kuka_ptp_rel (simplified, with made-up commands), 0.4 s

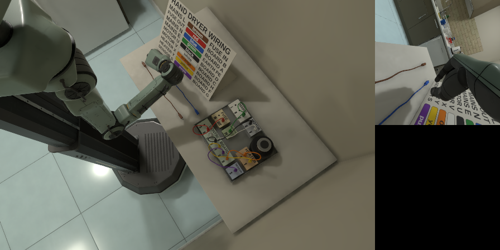R joints -28 -12 125 56 -101 -107, 258 299 969, 17 48 -86, -80 58 17, 9, tips 19 36 149, 21 76 150, 7 52 90, -13 48 80. Torso joints 750. Base. Camera 416 -348 2045, -5 28 -96, 99 -9 -8

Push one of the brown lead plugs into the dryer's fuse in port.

PTP_REL {A1 -7.37, A2 1.42, A3 -6.29, A4 4.72, A5 -4.62, A6 -23.76}
GRIP(8.9)
